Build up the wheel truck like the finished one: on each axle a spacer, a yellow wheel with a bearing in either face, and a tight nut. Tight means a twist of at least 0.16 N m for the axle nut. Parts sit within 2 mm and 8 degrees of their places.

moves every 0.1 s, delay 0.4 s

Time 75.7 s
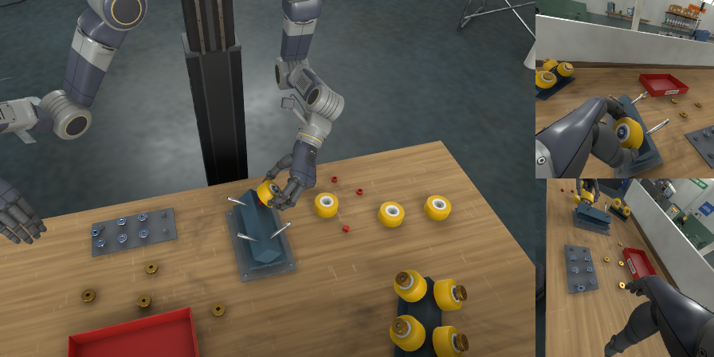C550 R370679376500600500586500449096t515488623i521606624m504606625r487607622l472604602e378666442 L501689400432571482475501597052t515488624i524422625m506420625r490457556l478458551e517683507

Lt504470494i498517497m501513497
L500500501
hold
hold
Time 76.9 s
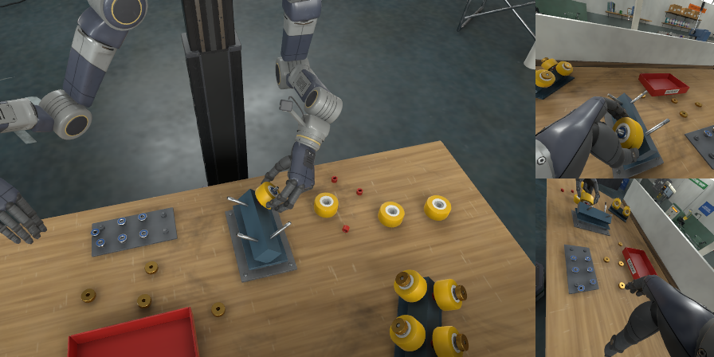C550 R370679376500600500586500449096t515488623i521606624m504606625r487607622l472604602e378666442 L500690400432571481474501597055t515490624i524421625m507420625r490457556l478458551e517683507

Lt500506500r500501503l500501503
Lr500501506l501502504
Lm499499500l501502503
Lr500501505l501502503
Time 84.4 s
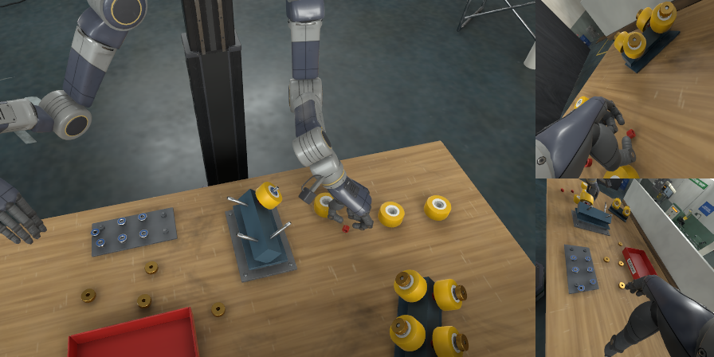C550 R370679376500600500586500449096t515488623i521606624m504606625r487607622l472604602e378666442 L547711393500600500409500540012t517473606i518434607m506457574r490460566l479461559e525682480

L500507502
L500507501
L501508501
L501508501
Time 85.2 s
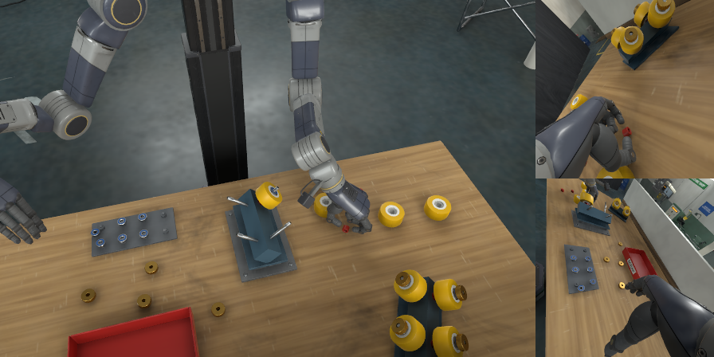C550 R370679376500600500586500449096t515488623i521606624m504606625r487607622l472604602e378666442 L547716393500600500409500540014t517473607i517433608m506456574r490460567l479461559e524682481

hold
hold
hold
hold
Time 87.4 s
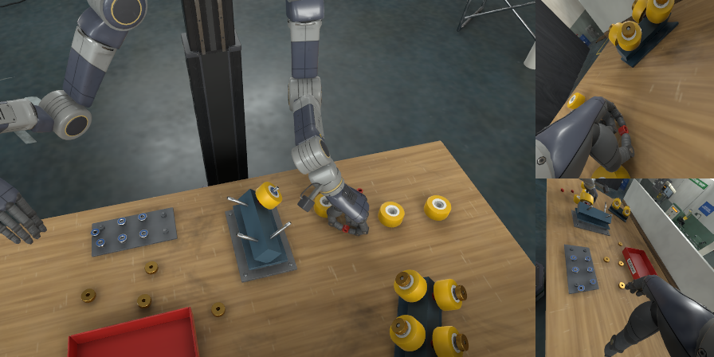C550 R370679376500600500586500449096t515488623i521606624m504606625r487607622l472604602e378666442 L547718393500600500409500540004t518468606i518441608m506456570r490460562l479461556e524682482

L501490501
L501490501
L500489501t500498499i500505498m500499499r500499499l500499499
L500487501
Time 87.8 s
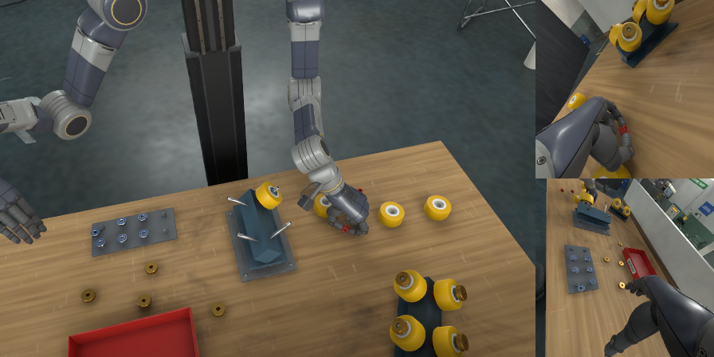C550 R370679376500600500586500449096t515488623i521606624m504606625r487607622l472604602e378666442 L546717393500600500409500540004t518467606i519441608m506456567r490460559l479460554e524682481

L500485500
L499482500
L497478499501502498500
L496476498503504497500
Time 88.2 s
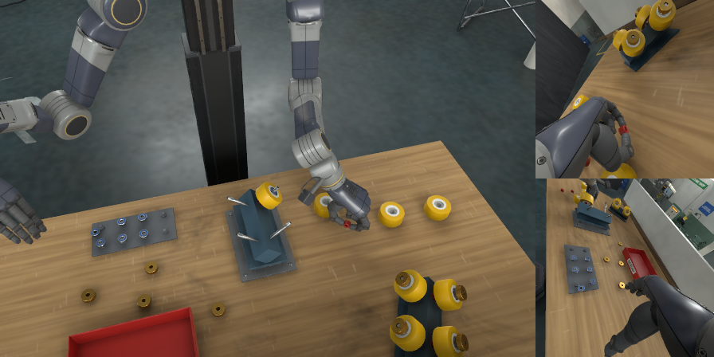C550 R370679376500600500586500449096t515488623i521606624m504606625r487607622l472604602e378666442 L546712393500600500409500540004t517467606i518441608m506456565r490459558l478459553e524682480

L495475497504506495500
L494476496505508494500
L492477496506509493500
L491479495506510493500e505494483
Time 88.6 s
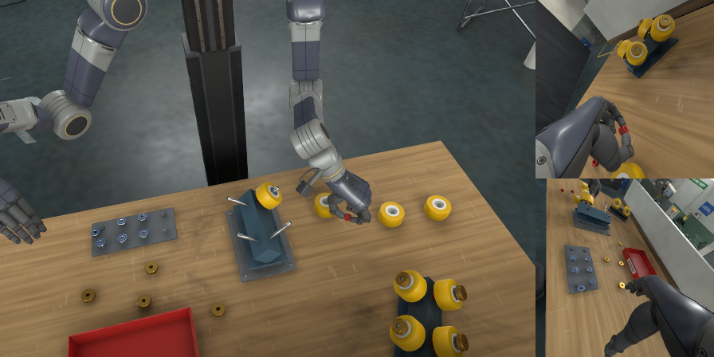C550 R370679376500600500586500449096t515488623i521606624m504606625r487607622l472604602e378666442 L545704392502600501409502542004t518467606i518441608m506455565r490458558l478459552e525682477

L489481495507511492500
L489483496507512491500
L488485495507512491500
L487487494507512491500
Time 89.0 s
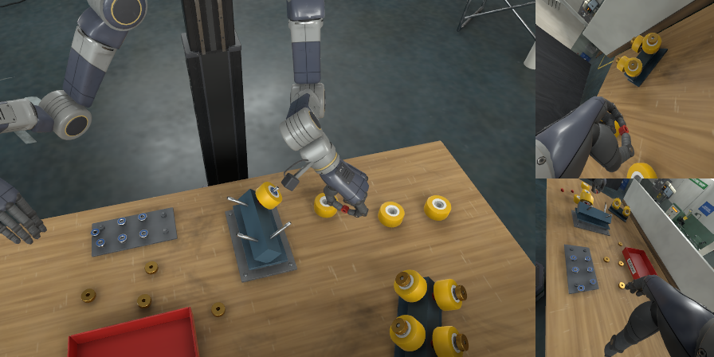C550 R370679376500600500586500449096t515488623i521606624m504606625r487607622l472604602e378666442 L542692390514599509417507555004t518467606i518441608m506455565r490458558l478459552e526679469

L487488494508512491500
L487489495508512491500
L487491495507512491500
L486493494507512492500
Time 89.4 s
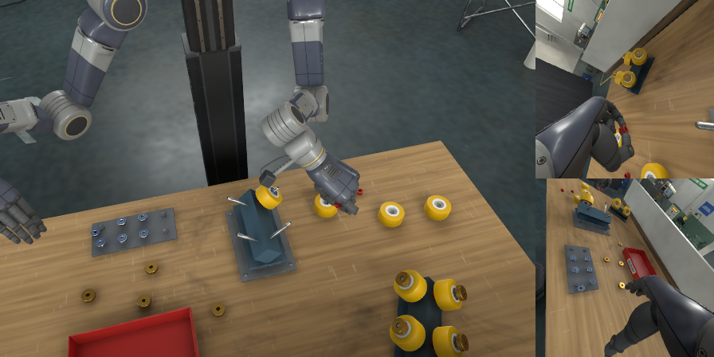C550 R370679376500600500586500449096t515488623i521606624m504606625r487607622l472604602e378666442 L538686388528595515428510569004t518467606i518441608m506455565r490458558l478459552e527677464

L486494495507512492500
L487496495506511492500
L487499495506510493500
L488500495506510493500
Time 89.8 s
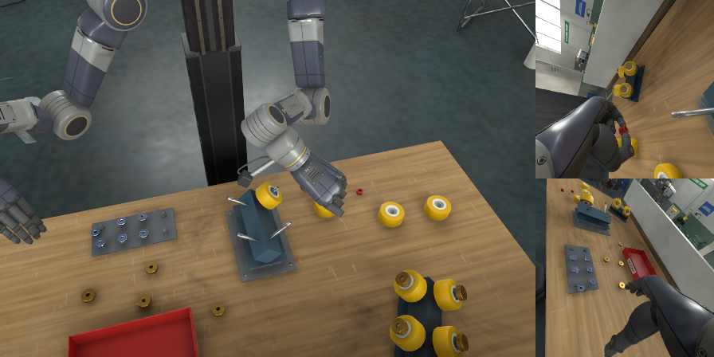C550 R370679376500600500586500449096t515488623i521606624m504606625r487607622l472604602e378666442 L531681384546587520446510584004t518467606i518441608m506455565r490458558l478459552e526674458

L488501496505509494500
L488502497504507495500
L489503498503506496500
L491503499503506496500
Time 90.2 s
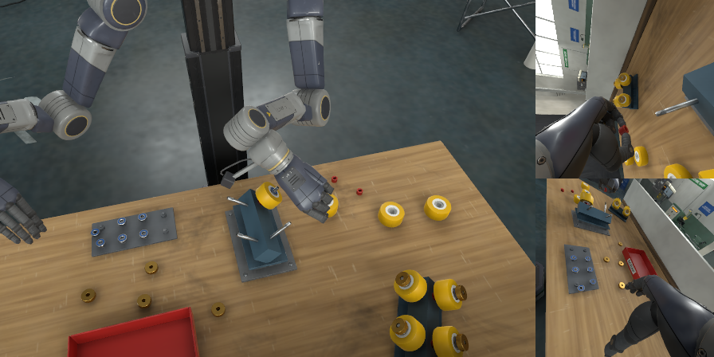C550 R370679376500600500586500449096t515488623i521606624m504606625r487607622l472604602e378666442 L526680381559578519461507592004t518467606i518441608m506455565r490458558l478459552e525672455

L492505499502504497500
L492506499501503498500
L494505499
L495505500
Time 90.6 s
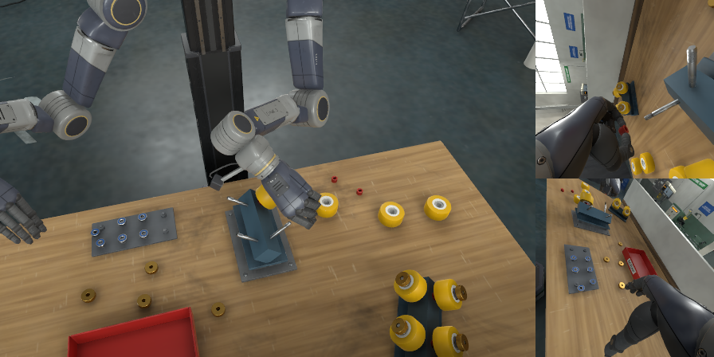C550 R370679376500600500586500449096t515488623i521606624m504606625r487607622l472604602e378666442 L521681380567572517471504596004t518467606i518441608m506455565r490458558l478459552e523671454

L496504500
L497504500
L498504500
L498504500
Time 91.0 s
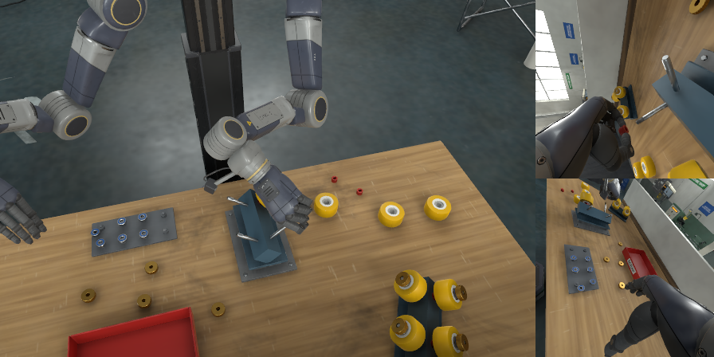C550 R370679376500600500586500449096t515488623i521606624m504606625r487607622l472604602e378666442 L517683379569571516474503597004t518467606i518441608m506455565r490458558l478459552e522671453

hold
L500500501
hold
hold
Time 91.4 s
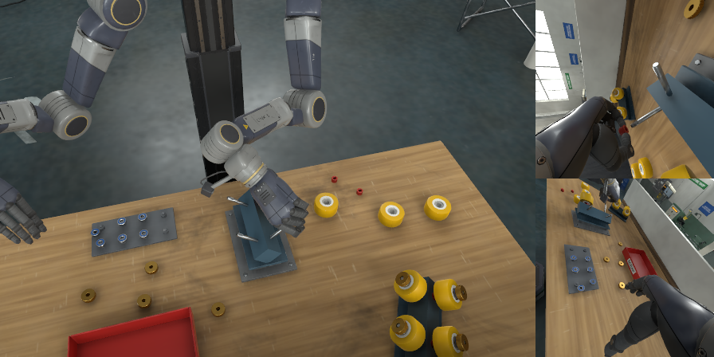C550 R370679376500600500586500449096t515488623i521606624m504606625r487607622l472604602e378666442 L516686378569571516474503597004t518467606i518441608m506455565r490458558l478459552e521671453

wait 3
L499500502501500500500
L498501502
L498502501501501501500t499498499i501505497r499499499
L498502501
L498501501
L498501501500501500500
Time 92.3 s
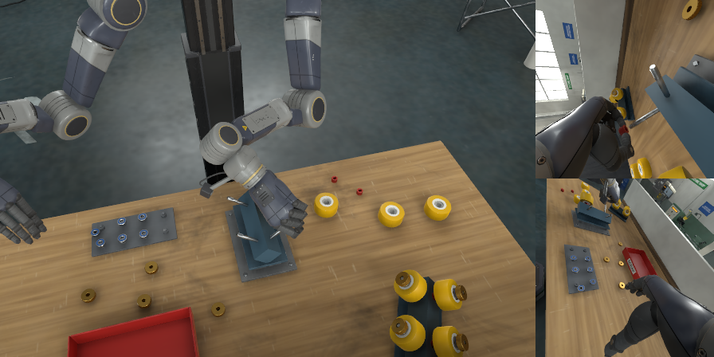C550 R370679376500600500586500449096t515488623i521606624m504606625r487607622l472604602e378666442 L515686378569571517474502597004t518467606i518441608m506455565r490458558l478459552e521671453

L499502501
L499502501
L498501501
L498502502
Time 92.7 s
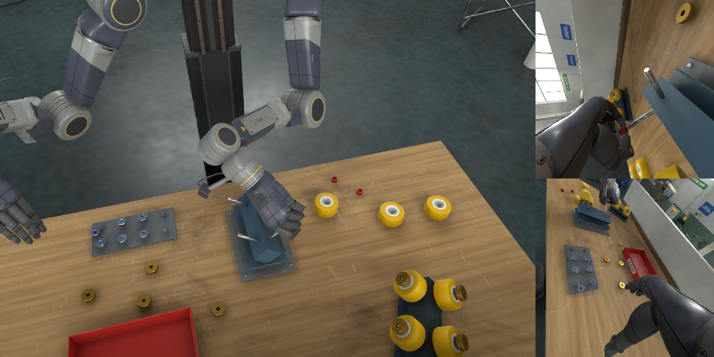C550 R370679376500600500586500449096t515488623i521606624m504606625r487607622l472604602e378666442 L514687378568571517475501597004t517467607i518441608m506455565r490457557l478459552e520671453

L497503502
L497502501
L497502501
L497502501
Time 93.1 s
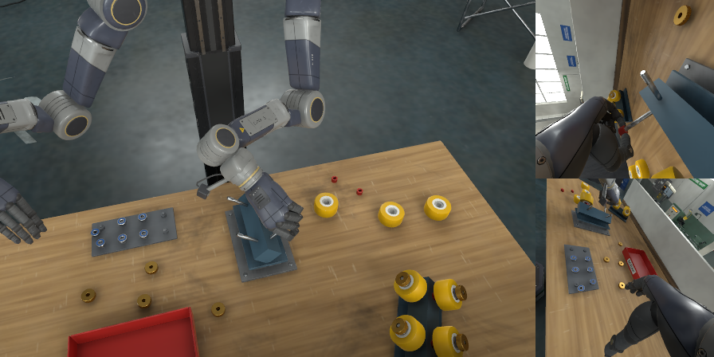C550 R370679376500600500586500449096t515488623i521606624m504606625r487607622l472604602e378666442 L513688378568571516475501597004t516467607i518441608m506455565r490457557l478459552e520671453

hold
hold
hold
hold
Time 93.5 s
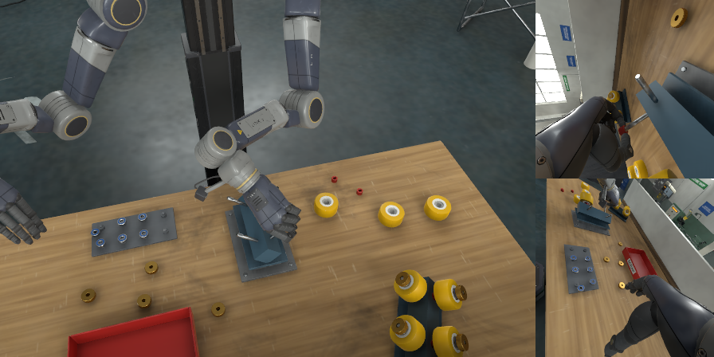C550 R370679376500600500586500449096t515488623i521606624m504606625r487607622l472604602e378666442 L512689378568571516475501597004t516467607i518441608m506455565r490457557l478459552e519671453

hold
L497503501
L494506500
L492507499
L492508499
L493508500
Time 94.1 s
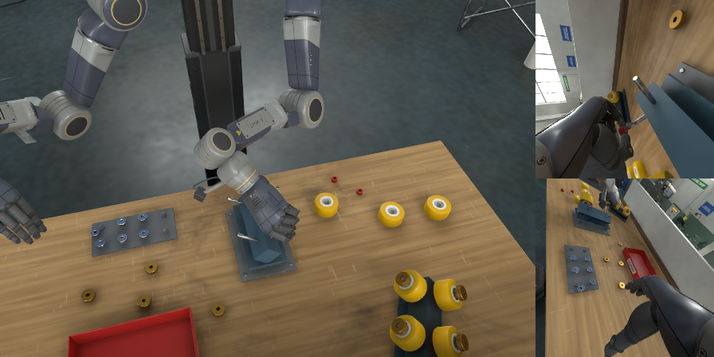C550 R370679376500600500586500449096t515488623i521606624m504606625r487607622l472604602e378666442 L512690378568571516476501597004t516467607i518441608m506455565r490457557l478459552e519671453

L494506500
L496503500t501497498i501505498
Lt501498499i501504499
Lt500499500i500501500
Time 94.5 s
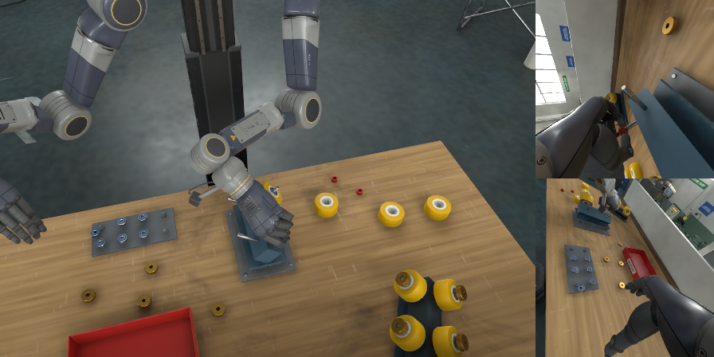C550 R370679376500600500586500449096t515488623i521606624m504606625r487607622l472604602e378666442 L508693377569571516476501597004t516467607i518441608m506455565r490457557l478459552e517670452

L501499502t500501500i500499500
Lt499502500i499498499
Lt500504501i500497499
Lt499505500i499496499
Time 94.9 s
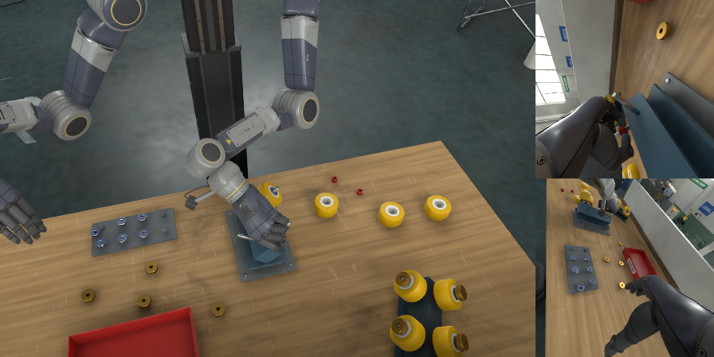C550 R370679376500600500586500449096t515488623i521606624m504606625r487607622l472604602e378666442 L507695376568571516476501597004t517467607i518441608m506455565r490457557l478459552e516670451

Lt500505499i499493500m500501504r500500503l501502502
Lt500504499m500500506r500500504l501502503
Lm500500506r500500504l501502503
Lm500500505r500502505l500500505
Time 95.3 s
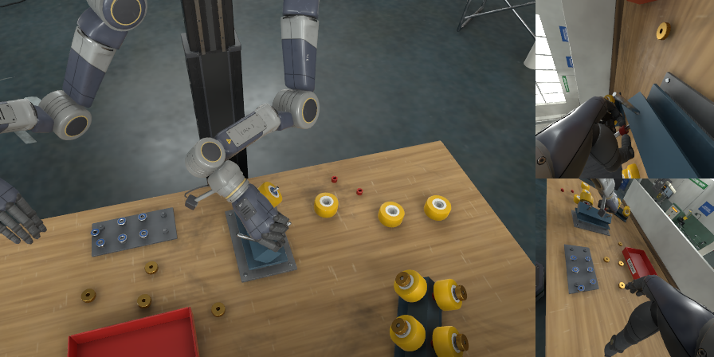C550 R370679376500600500586500449096t515488623i521606624m504606625r487607622l472604602e378666442 L506695376568571516476501597008t517469607i518438608m506455565r490457557l478459552e516670451

Lm500501504l500500504
Lr500502503
Lr500500502l500500502
hold
